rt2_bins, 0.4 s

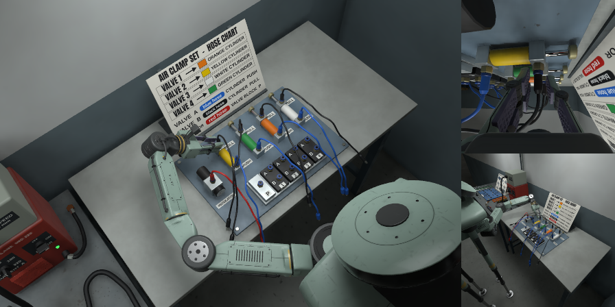R 776 -62 937, -20 -76 -62, 97 -25 0, 26. Base. Camera 134 390 2236, 38 -31 -87, -69 -72 -5

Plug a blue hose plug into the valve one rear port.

0 132 148 146 128 125 126 200 128 128 128
